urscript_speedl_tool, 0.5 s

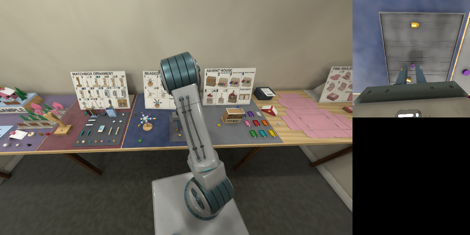R 31 666 519, 0 100 0, 99 0 14, 20. Base. Camera 713, 0 75 66, 100 0 0

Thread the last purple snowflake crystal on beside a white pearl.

speedl(in_tool([-0.001, 0.003, 0.009, 0.00, 0.00, 0.03]), a=5)
rq_move(208)
set_base([0.000, 0.000, 0.000])
